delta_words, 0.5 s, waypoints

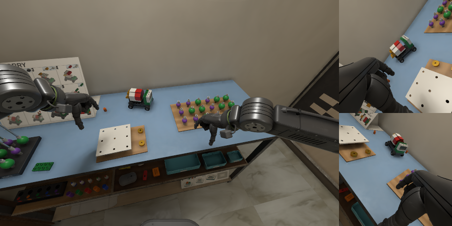R 127 405 282, -17 98 -9, -51 0 86, 50, tips 13 -4 105, 13 82 105, 5 37 62, -8 34 55, -18 33 50. L -269 322 296, 0 100 0, -18 0 -98, 52, tips 12 5 104, 12 -84 105, 5 -36 62, -8 -34 56, -18 -33 50. Base. Head 0 46. Camera 522, 0 72 70, 100 0 0

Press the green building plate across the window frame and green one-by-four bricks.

R right 0 tipaway 0 open 1t500500499i500500500m500500500r500500500l500500500 L right 0 tipaway 0 open 1t500501500i500499500m500500500r500500500l500500500 B501524566
